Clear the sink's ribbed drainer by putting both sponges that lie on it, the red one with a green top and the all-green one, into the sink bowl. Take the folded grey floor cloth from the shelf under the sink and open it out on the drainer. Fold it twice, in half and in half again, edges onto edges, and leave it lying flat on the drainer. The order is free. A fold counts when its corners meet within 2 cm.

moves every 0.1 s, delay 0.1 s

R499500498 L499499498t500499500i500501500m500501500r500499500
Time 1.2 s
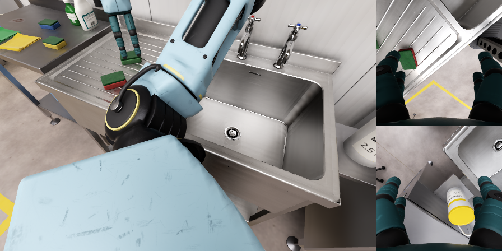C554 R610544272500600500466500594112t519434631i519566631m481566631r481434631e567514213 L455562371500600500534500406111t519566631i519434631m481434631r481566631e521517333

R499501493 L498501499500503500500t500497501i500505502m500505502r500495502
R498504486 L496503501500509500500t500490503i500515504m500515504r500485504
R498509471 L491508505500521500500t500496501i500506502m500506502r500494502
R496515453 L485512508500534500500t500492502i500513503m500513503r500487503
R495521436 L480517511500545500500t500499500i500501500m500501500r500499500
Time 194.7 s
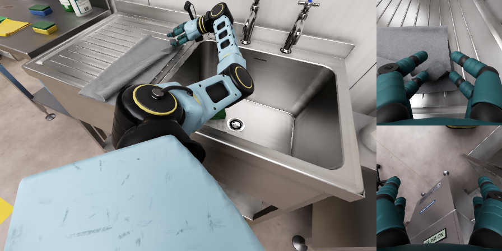C553 R607567207500600500465500594112t519434631i519566631m481566631r481434631e571516140 L486585434422548540545500589031t519524631i519476631m481476631r481524631e529572337

L480462475490500481500t500495500i500505500m500505500r500495500
L472468476489500478500t500497499i500505499m500505499r500495499
L474477480491500481500t500499500i500501500m500501500r500499500
L483487487494500488500
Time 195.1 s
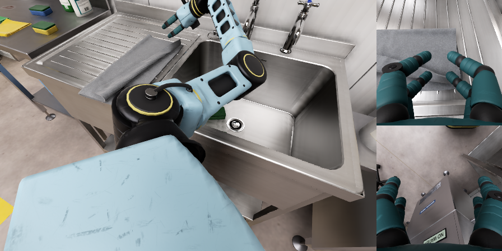C553 R607567207500600500465500594112t519434631i519566631m481566631r481434631e571516140 L480575427433566534545500589021t519519631i519482631m481481631r481518631e532562337

hold
L496497497
hold
hold
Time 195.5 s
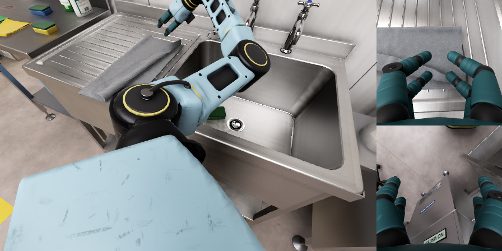C553 R605567204500600500466500594112t519434631i519566631m481566631r481434631e568517137 L478574424437570533546500589022t519519631i519481631m481481631r481519631e531559336

hold
L494499493500497499500
L488498486500493498500
L476497472501485496500
L465496460501477495500
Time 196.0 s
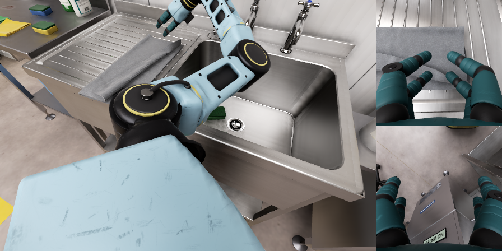C553 R607567207500600500465500594112t519434631i519566631m481566631r481434631e571516140 L476574423436571530542499591022t519519631i519481631m481481631r481519631e533559338

L455496448502470494500
L449496441502465493500
L445497437502463492500
L444498436501461491500
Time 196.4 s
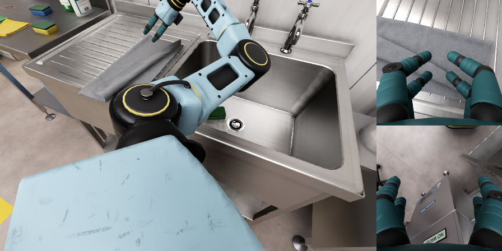C553 R605567204500600500466500594112t519434631i519566631m481566631r481434631e568517137 L462573406435575512513495599022t519519631i519481631m481481631r481519631e531559337

L444501435501460491500
L444504435501459490500e475495521
L445509434501457490500e470496523
L446511435502456490500e464496525
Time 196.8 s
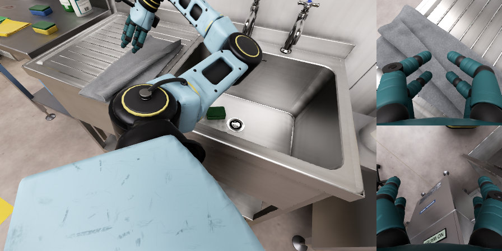C553 R605567204500600500466500594112t519434631i519566631m481566631r481434631e568517137 L445574386443581488471494595022t519519631i519481631m481481631r481519631e524557343

L448513437502457491500
L451514441501460491500
L461511452501468493500
L472509465501477495500
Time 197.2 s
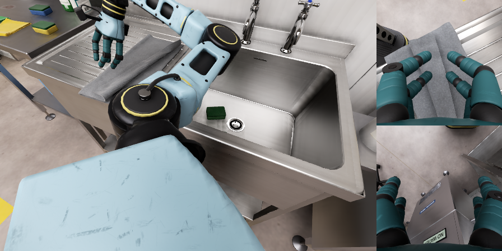C553 R605567204500600500466500594112t519434631i519566631m481566631r481434631e568517138 L430578366463587468431498573022t519519631i519481631m481481631r481519631e512554350

L484504479500486497500
hold
hold
hold
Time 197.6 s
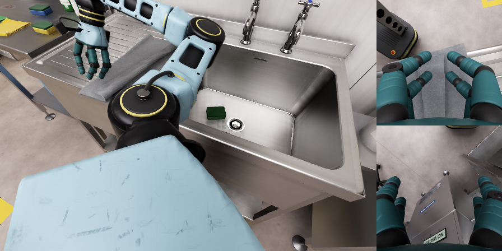C553 R606569207500600500466500594112t519434631i519566631m481566631r481434631e570518140 L425581362472588462420500560022t519519631i519481631m481481631r481519631e507555355

hold
L499500499
L499502498
L499504497
L499506496
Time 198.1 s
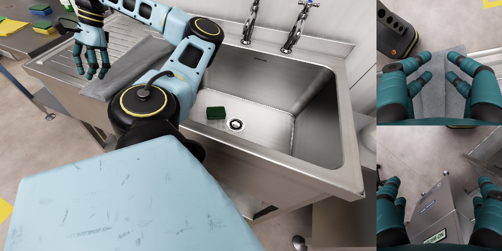C553 R606569207500600500466500594112t519434631i519566631m481566631r481434631e569518140 L424582361472588462420500560022t519519631i519481631m481481631r481519631e507555354

L500506496
L500507496
L500507496
L499507496
